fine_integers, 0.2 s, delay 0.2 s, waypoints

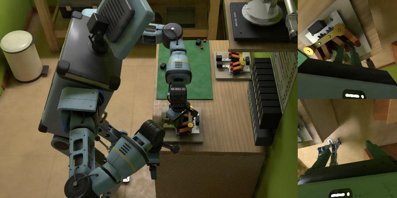R 329 -383 222, 0 0 -100, 0 -100 0, 110. L 420 -72 65, 0 0 -100, -70 -71 0, 21. Base. Camera 417 -1182 1563, -7 64 -76, 100 5 -5
32886,-38308,22171,31415,-3,12,11000,41955,-7183,6539,-29019,11947,-21,2101,0,0,0

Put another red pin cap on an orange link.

32889,-38274,22104,31417,-1,7,11000,42010,-6766,8392,-29080,11907,53,2098,36,-44,7
